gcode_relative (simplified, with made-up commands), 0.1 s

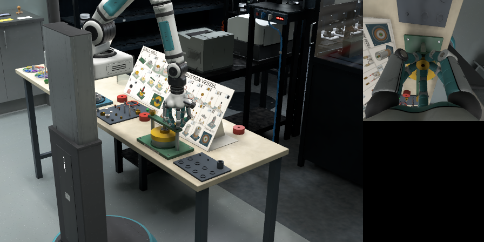R 227 -343 994, 1 0 -100, -64 77 0, 23, tips 0 -21 146, 18 -6 144, 11 15 145, -12 16 146, -20 -6 145. Base. Camera -989 -1888 1855, 58 72 -40, 78 -62 1

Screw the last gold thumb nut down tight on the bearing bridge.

G91 G1 X0.0 Y0.0 Z0.0 A0.0 B0.0 C0.8 S8.4
M100 (thumb) 0.0 -5.9 3.1
M100 (index) 6.0 -2.0 4.0
M100 (middle) 3.9 5.1 4.0
M100 (ring) -4.1 7.0 4.0
M100 (little) -7.1 -1.1 4.1
